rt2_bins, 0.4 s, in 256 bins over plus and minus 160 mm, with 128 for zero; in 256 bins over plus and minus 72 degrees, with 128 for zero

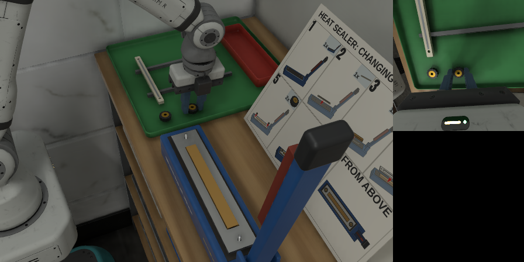R 503 17 23, -6 12 -99, 99 -8 -7, 26. Base. Camera 157 -687 717, 32 63 -70, 89 -46 -1

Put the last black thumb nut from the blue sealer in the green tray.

0 128 128 128 128 128 128 108 128 128 128
